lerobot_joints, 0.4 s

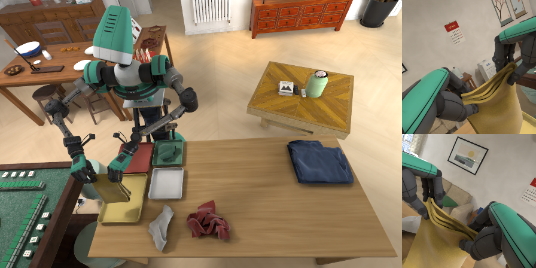R joints 77 49 -75 95 46 -27 48, 653 -95 281, 42 39 -82, 80 26 54, 6, tips 16 30 125, 19 52 126, 3 51 126, -12 46 121, -28 49 109. L joints 89 37 -90 92 30 -29 73, 652 1 281, 42 -39 -82, -80 27 -54, 6, tips 16 -33 126, 22 -56 127, 4 -54 127, -13 -48 122, -28 -49 109. Torso joints 288. Base. Camera 1057 504 1108, -61 -7 -79, 0 100 -9
{"right_j1.pos": 77.1, "right_j2.pos": 48.6, "right_j3.pos": -74.8, "right_j4.pos": 95.2, "right_j5.pos": 45.6, "right_j6.pos": -26.7, "right_j7.pos": 47.6, "right_grip.pos": 6, "right_thumb_x.pos": 16.3, "right_thumb_y.pos": 30.3, "right_thumb_z.pos": 124.8, "right_index_x.pos": 18.8, "right_index_y.pos": 51.8, "right_index_z.pos": 125.9, "right_middle_x.pos": 3.0, "right_middle_y.pos": 50.9, "right_middle_z.pos": 126.1, "right_ring_x.pos": -12.5, "right_ring_y.pos": 45.7, "right_ring_z.pos": 120.9, "right_little_x.pos": -27.6, "right_little_y.pos": 49.2, "right_little_z.pos": 109.2, "left_j1.pos": 89.1, "left_j2.pos": 36.7, "left_j3.pos": -90.4, "left_j4.pos": 92.1, "left_j5.pos": 29.8, "left_j6.pos": -29.1, "left_j7.pos": 72.9, "left_grip.pos": 7, "left_thumb_x.pos": 15.9, "left_thumb_y.pos": -33.3, "left_thumb_z.pos": 126.1, "left_index_x.pos": 21.6, "left_index_y.pos": -55.6, "left_index_z.pos": 127.1, "left_middle_x.pos": 4.0, "left_middle_y.pos": -53.8, "left_middle_z.pos": 127.4, "left_ring_x.pos": -12.6, "left_ring_y.pos": -47.5, "left_ring_z.pos": 122.1, "left_little_x.pos": -28.0, "left_little_y.pos": -49.3, "left_little_z.pos": 109.1, "t1.pos": 287.8, "forward.pos": 0.0, "left.pos": 0.0, "turn_left.pos": 0.0}

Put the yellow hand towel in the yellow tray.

{"right_j1.pos": 78.2, "right_j2.pos": 42.9, "right_j3.pos": -79.3, "right_j4.pos": 81.5, "right_j5.pos": 53.1, "right_j6.pos": -18.6, "right_j7.pos": 38.9, "right_grip.pos": 0, "right_thumb_x.pos": 17.7, "right_thumb_y.pos": 56.9, "right_thumb_z.pos": 115.3, "right_index_x.pos": 19.4, "right_index_y.pos": 35.2, "right_index_z.pos": 118.7, "right_middle_x.pos": 4.2, "right_middle_y.pos": 44.1, "right_middle_z.pos": 122.4, "right_ring_x.pos": -12.2, "right_ring_y.pos": 44.8, "right_ring_z.pos": 120.5, "right_little_x.pos": -27.5, "right_little_y.pos": 49.5, "right_little_z.pos": 109.2, "left_j1.pos": 86.4, "left_j2.pos": 28.9, "left_j3.pos": -91.4, "left_j4.pos": 77.4, "left_j5.pos": 29.3, "left_j6.pos": -21.9, "left_j7.pos": 71.0, "left_grip.pos": 0, "left_thumb_x.pos": 18.3, "left_thumb_y.pos": -64.4, "left_thumb_z.pos": 114.0, "left_index_x.pos": 20.0, "left_index_y.pos": -37.4, "left_index_z.pos": 120.0, "left_middle_x.pos": 4.7, "left_middle_y.pos": -43.1, "left_middle_z.pos": 122.3, "left_ring_x.pos": -12.4, "left_ring_y.pos": -46.7, "left_ring_z.pos": 121.8, "left_little_x.pos": -27.9, "left_little_y.pos": -50.0, "left_little_z.pos": 109.1, "t1.pos": 287.7, "forward.pos": 0.0, "left.pos": -0.2, "turn_left.pos": 0.0}
